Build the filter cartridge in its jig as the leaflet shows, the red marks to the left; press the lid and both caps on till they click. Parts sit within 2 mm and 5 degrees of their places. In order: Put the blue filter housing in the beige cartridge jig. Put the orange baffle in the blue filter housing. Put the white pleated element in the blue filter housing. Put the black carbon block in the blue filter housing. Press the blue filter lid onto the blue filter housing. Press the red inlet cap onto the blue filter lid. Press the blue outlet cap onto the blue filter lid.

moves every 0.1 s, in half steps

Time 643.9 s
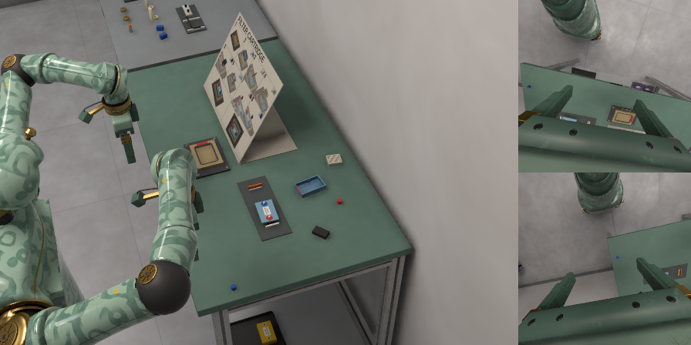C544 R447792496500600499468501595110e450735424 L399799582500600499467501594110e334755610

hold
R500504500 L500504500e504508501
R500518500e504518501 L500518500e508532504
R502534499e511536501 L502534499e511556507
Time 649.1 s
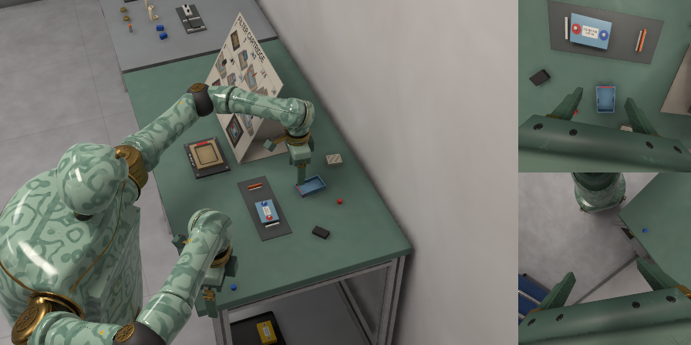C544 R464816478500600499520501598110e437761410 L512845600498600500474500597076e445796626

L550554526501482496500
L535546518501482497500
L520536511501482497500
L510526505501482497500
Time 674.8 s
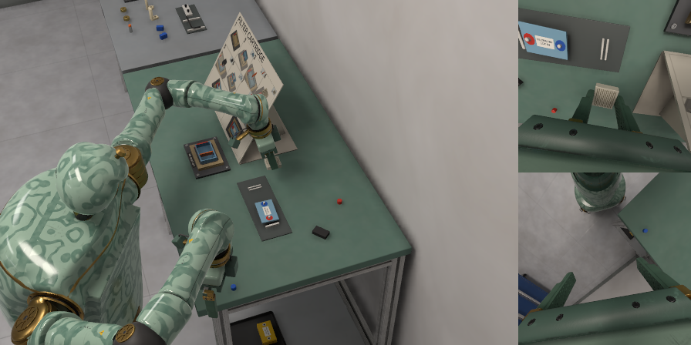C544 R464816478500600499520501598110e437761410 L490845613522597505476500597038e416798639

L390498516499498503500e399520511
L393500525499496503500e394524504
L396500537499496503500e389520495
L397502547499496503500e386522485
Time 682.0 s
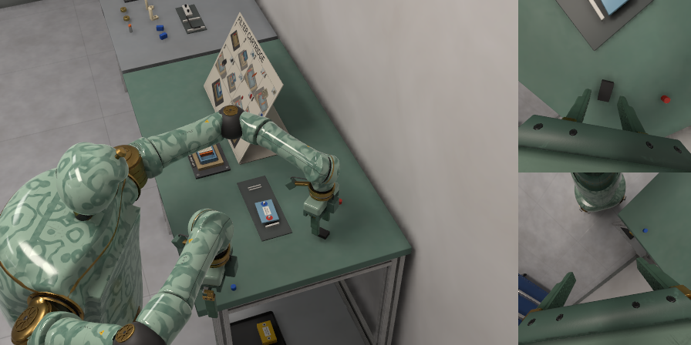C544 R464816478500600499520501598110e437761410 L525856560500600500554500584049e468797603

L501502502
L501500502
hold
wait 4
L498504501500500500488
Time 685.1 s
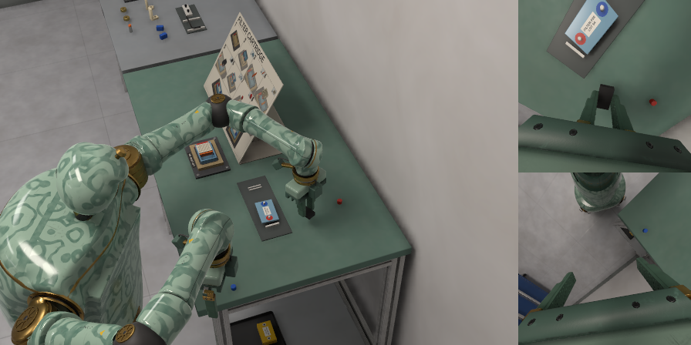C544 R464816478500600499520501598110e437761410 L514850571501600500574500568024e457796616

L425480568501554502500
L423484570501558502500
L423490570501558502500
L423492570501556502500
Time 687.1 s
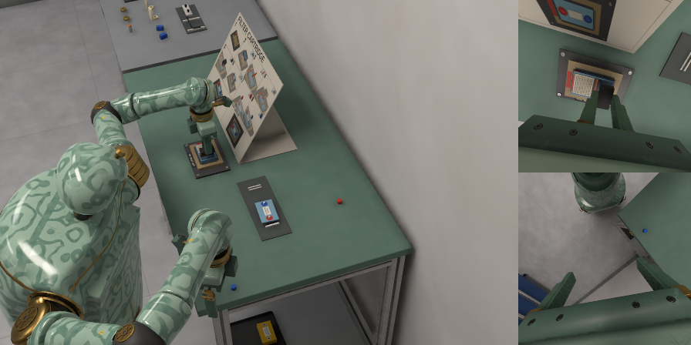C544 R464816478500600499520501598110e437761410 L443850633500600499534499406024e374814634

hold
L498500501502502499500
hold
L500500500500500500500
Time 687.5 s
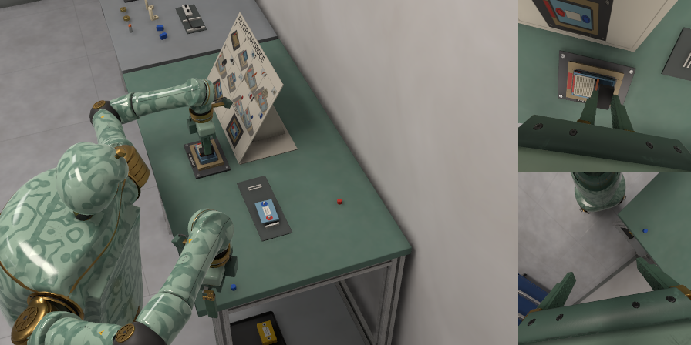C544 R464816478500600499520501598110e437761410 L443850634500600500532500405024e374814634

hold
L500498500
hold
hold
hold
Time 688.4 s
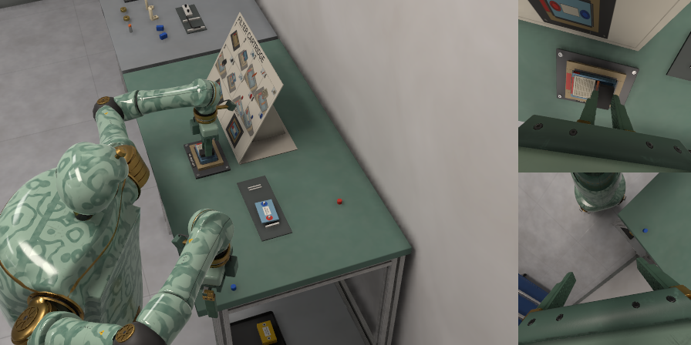C544 R464816478500600499520501598110e437761410 L443853634492600497533500406024e376812635

L498512501
L500508500
L501504497500500500500
L504502499
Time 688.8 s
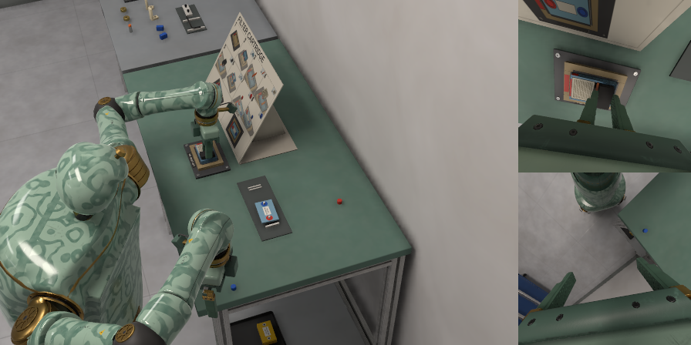C544 R464816478500600499520501598110e437761410 L443855634492600497532500405024e377812635

L502504499501500496500
L500506500503500491500
L496506499505500490500
L496504499503500491500
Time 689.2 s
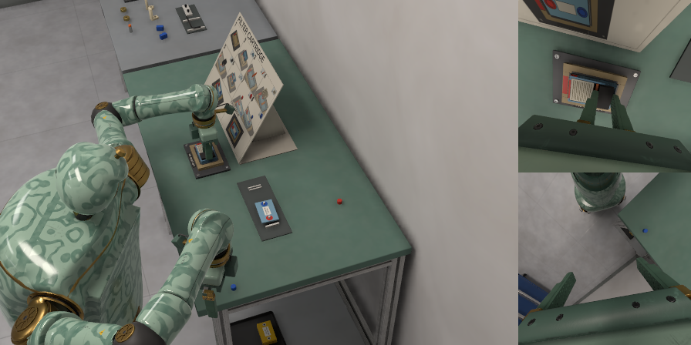C544 R464816478500600499520501598110e437761410 L443856634498600500532500405024e375815634

L498502501
L500500500499500498500
hold
hold
L498500501502500499511
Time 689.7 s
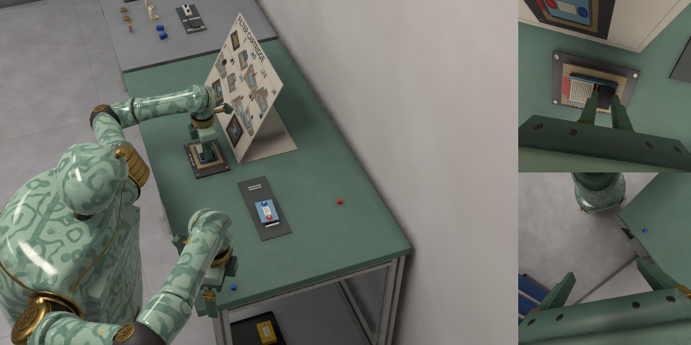C544 R464816478500600499520501598110e437761410 L443856634500600499533500405024e373817633

hold
L500500500500500500500
hold
hold
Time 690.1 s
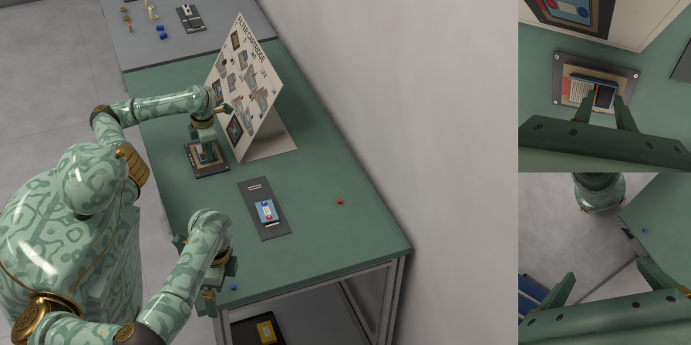C544 R464816478500600499520501598110e437761410 L443857634500600500533500405035e373817633

hold
L497488499
L501478496
L510472486
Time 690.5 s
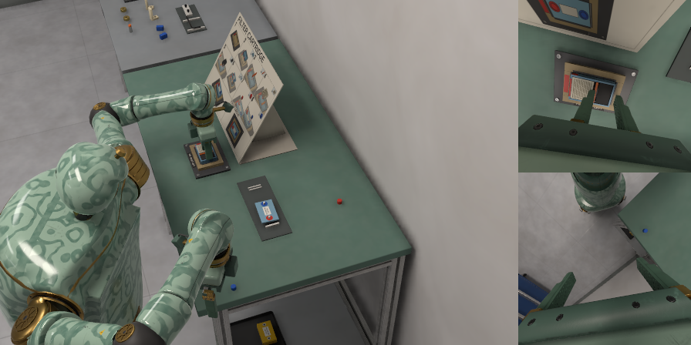C544 R464816478500600499520501598110e437761410 L443854633500600500533500405035e373815633

L519470475
L534474456500502500500e539478517
L550482440500502500540e561480521
L556488432500502500540e569476520
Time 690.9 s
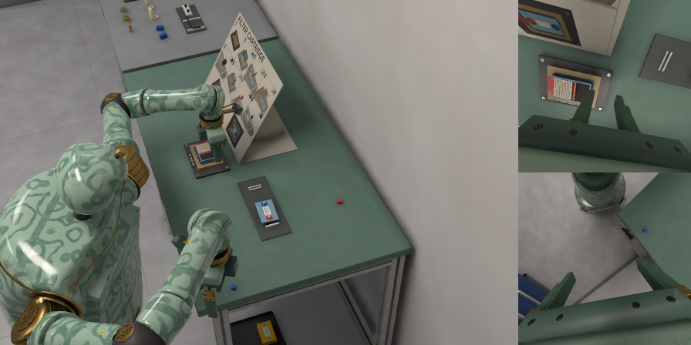C544 R464816478500600499520501598110e437761410 L453849623500600501532501405052e382810637

L556492430498502501540e574476517
L554494431497502499540
L556496430499502498534
L556498430
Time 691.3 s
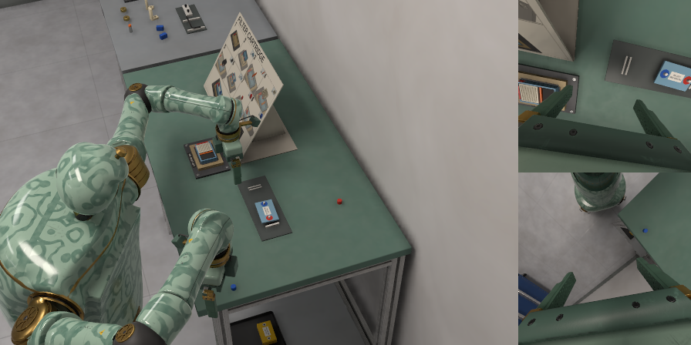C544 R464816478500600499520501598110e437761410 L465848608500600500530501405110e400804640

L554500433
L556502432497502499500
L556506430
L556510430
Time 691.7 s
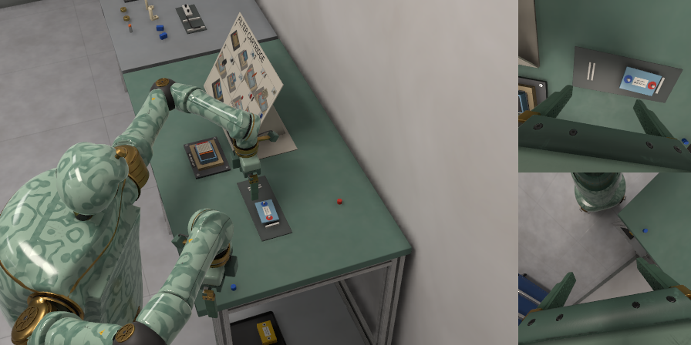C544 R464816478500600499520501598110e437761410 L477849593499600500529500404110e419799638

L553512433499502498500
L547516443
L537516457499502498500
L524518469
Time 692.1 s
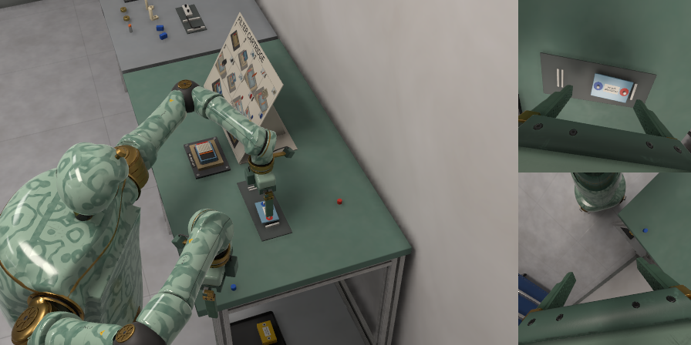C544 R464816477500600499520501598110e437761410 L487853581499600500528500404110e435797632

L516516483499502498500e522492489
L506512492
L501506497
hold
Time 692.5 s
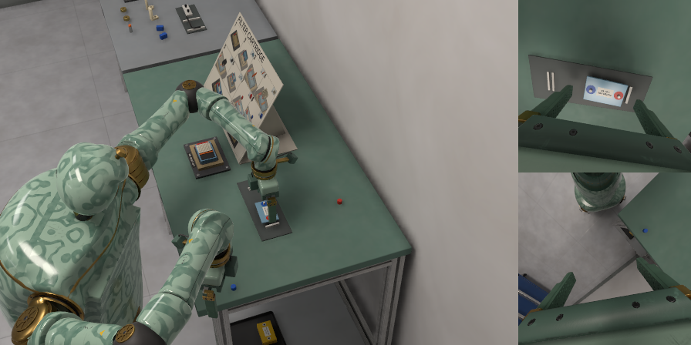C544 R464816477500600499520501598110e437761410 L488855580500600500527500404110e438796631

hold
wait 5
L500504500500500500482
L500512500
L497518499
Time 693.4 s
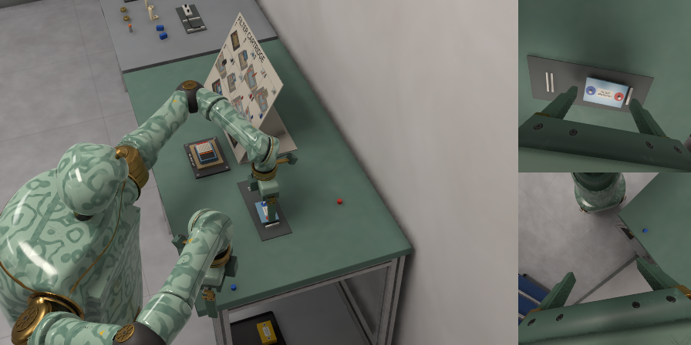C544 R464816477500600499520501598110e437761410 L488857580500600500527500404092e438796631

L497520499
L497518499
L497516499
L500510500
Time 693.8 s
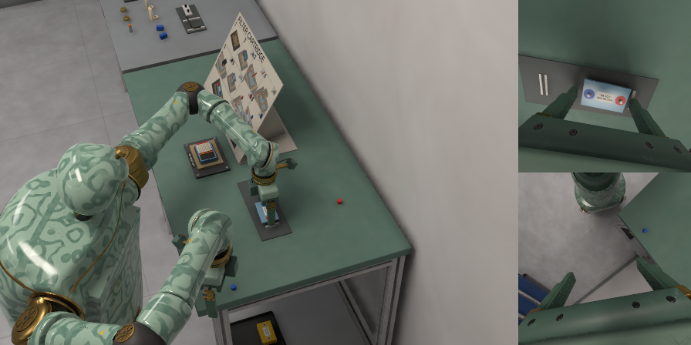C544 R464816477500600499520501598110e437761410 L488861579500600500527500404092e438797631

L500504500
L498500501500502500500
L498500501500502500479
hold
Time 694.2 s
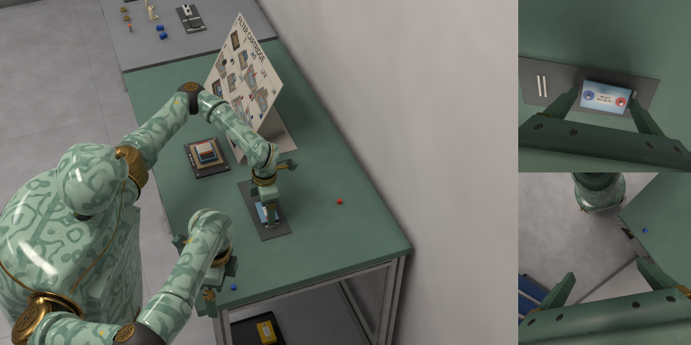C544 R464816477500600499520501598110e437761410 L488861579500600500526500404079e438797631

hold
hold
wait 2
L500490500
L498478501502498499500
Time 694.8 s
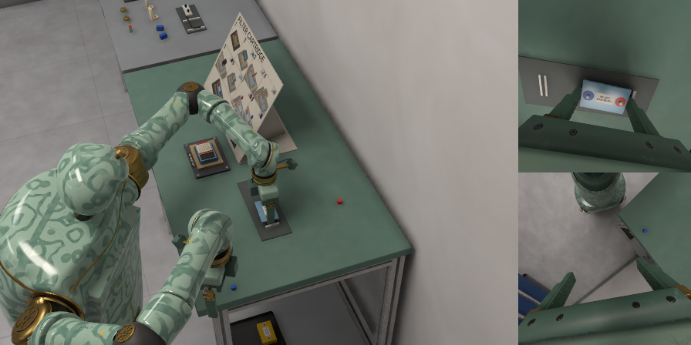C544 R464816478500600499520501598110e437761410 L488860580500600500527500404079e438797631

L492466507500492500500
L484460517500486500500
L477466528500478500500
L472474538500470500500
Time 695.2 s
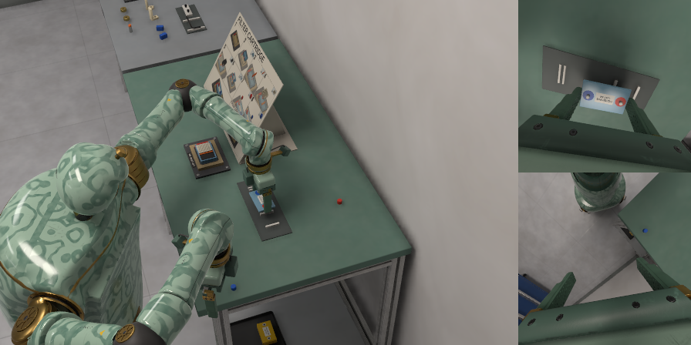C544 R464816477500600499520501598110e437761410 L484853584501600500540499408079e433797633

L469480541501460502500
L467484542501448502500
L467488542500438500500
L467490542500432500500
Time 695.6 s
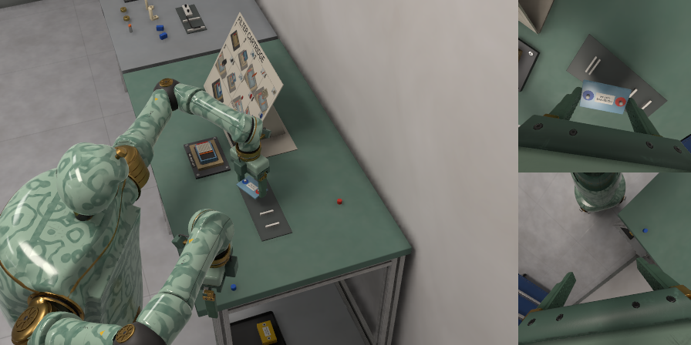C544 R464816477500600499520501598110e437761410 L477850593501600499574499432079e422799637

L468492544501430502500
L468494544501430502500
L467494542500428500500
L467494542500428500500e450512507
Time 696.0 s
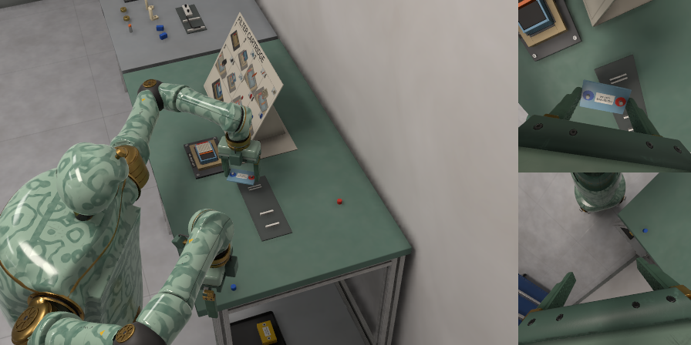C544 R464816478500600499520501598110e437761410 L470848603501600500598499481079e410801640

L465496542501430502500e451516505
L467498542501430502500
L468498544500428500500
L466498544500428500500
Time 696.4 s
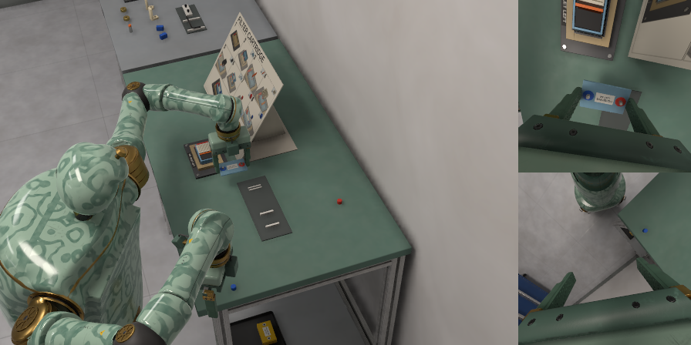C544 R464816478500600499520501598110e437761410 L463848612501600499594500535079e398803640

L465498542501430502500
L467500542501430502500e453498496
L467500542500430500500e456500493
L467502542500430500500e451496492
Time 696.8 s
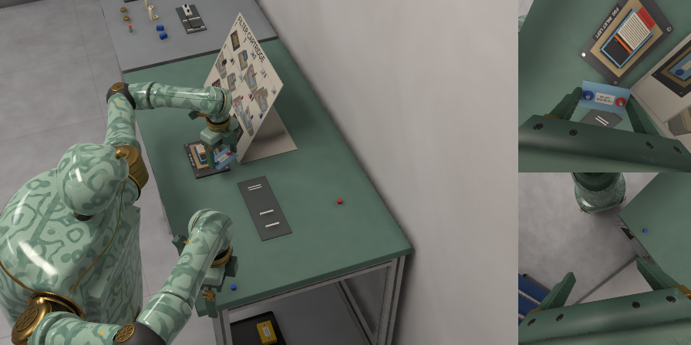C544 R464816478500600499520501598110e437761410 L455848621500600500562500578079e387802639

L466502544500428500500e457490490
L468502544503430501500e460490492
L467504542502430499500e461488489
L465506542500430500500e458488488
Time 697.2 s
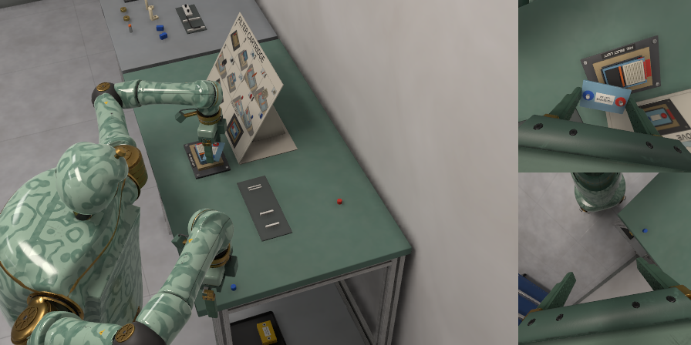C544 R464816478500600499520501598110e437761410 L448849631500600500512500599079e378800637

L467506542500438500500e465490488
L468508539500448500500e465494488
L474510531500460500500e476496491
L484508522500472500500e486498494
